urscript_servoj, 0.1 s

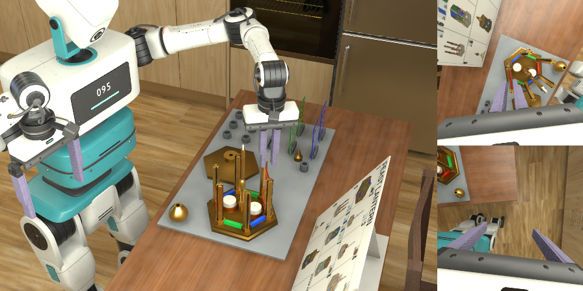R joints 118 71 -74 127 126 -116 67, 274 -291 1167, 0 0 -100, 0 -100 0, 128. L joints 108 29 -100 77 -75 93 0, 535 171 1069, 0 0 -100, -74 -68 0, 16. Torso joints 398. Base. Camera 1096 -835 1997, -46 65 -61, 82 57 -1
servoj([2.0548, 1.2308, -1.2863, 2.2205, 2.1999, -2.0257, 1.1643]) # right
rq_move(0) # right
servoj([1.8873, 0.5126, -1.7377, 1.3471, -1.3022, 1.6265, -0.0079]) # left
rq_move(223) # left
set_torso([0.398])
set_base([0.000, 0.000, 0.0000])

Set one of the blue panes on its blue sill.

servoj([2.0551, 1.2296, -1.2863, 2.2202, 2.2002, -2.0256, 1.1654]) # right
servoj([1.8996, 0.5645, -1.7345, 1.3586, -1.3048, 1.6479, -0.0441]) # left
set_base([0.000, 0.000, 0.0002])
